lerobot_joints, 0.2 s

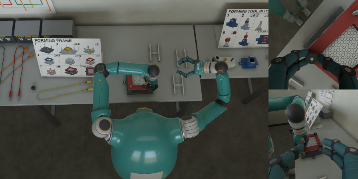R joints 48 60 25 118 -63 91 -109, 399 -217 322, 23 86 -45, 97 -24 4, 40, tips 0 -29 146, 12 28 146, -12 28 146. L joints 108 29 -69 104 -86 93 139, 370 -59 104, -1 -1 -100, 76 65 -1, 18, tips 0 17 145, 12 -18 146, -12 -18 146. Torso joints 441. Base. Camera -236 134 1784, 32 -5 -94, -4 -100 4
{"right_j1.pos": 48.3, "right_j2.pos": 59.8, "right_j3.pos": 25.0, "right_j4.pos": 118.0, "right_j5.pos": -63.3, "right_j6.pos": 90.9, "right_j7.pos": -108.5, "right_grip.pos": 32, "right_thumb_x.pos": 0.0, "right_thumb_y.pos": -29.4, "right_thumb_z.pos": 145.8, "right_index_x.pos": 11.5, "right_index_y.pos": 28.3, "right_index_z.pos": 146.2, "right_middle_x.pos": -11.5, "right_middle_y.pos": 27.9, "right_middle_z.pos": 146.3, "left_j1.pos": 107.5, "left_j2.pos": 29.0, "left_j3.pos": -69.1, "left_j4.pos": 104.4, "left_j5.pos": -86.4, "left_j6.pos": 93.5, "left_j7.pos": 138.6, "left_grip.pos": 15, "left_thumb_x.pos": 0.0, "left_thumb_y.pos": 17.1, "left_thumb_z.pos": 144.6, "left_index_x.pos": 11.5, "left_index_y.pos": -18.4, "left_index_z.pos": 145.8, "left_middle_x.pos": -11.5, "left_middle_y.pos": -18.2, "left_middle_z.pos": 146.3, "t1.pos": 440.7, "forward.pos": 0.0, "left.pos": 0.0, "turn_left.pos": 0.0}

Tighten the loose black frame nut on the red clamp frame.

{"right_j1.pos": 48.2, "right_j2.pos": 59.7, "right_j3.pos": 24.9, "right_j4.pos": 118.1, "right_j5.pos": -63.4, "right_j6.pos": 90.9, "right_j7.pos": -108.6, "right_grip.pos": 32, "right_thumb_x.pos": 0.0, "right_thumb_y.pos": -29.2, "right_thumb_z.pos": 145.8, "right_index_x.pos": 11.5, "right_index_y.pos": 27.7, "right_index_z.pos": 146.2, "right_middle_x.pos": -11.5, "right_middle_y.pos": 28.1, "right_middle_z.pos": 146.3, "left_j1.pos": 107.2, "left_j2.pos": 28.7, "left_j3.pos": -69.0, "left_j4.pos": 104.0, "left_j5.pos": -86.8, "left_j6.pos": 93.7, "left_j7.pos": 108.9, "left_grip.pos": 3, "left_thumb_x.pos": 0.0, "left_thumb_y.pos": 5.8, "left_thumb_z.pos": 140.4, "left_index_x.pos": 11.5, "left_index_y.pos": -8.7, "left_index_z.pos": 142.8, "left_middle_x.pos": -11.5, "left_middle_y.pos": -7.3, "left_middle_z.pos": 142.2, "t1.pos": 441.4, "forward.pos": 0.0, "left.pos": -0.1, "turn_left.pos": 0.0}
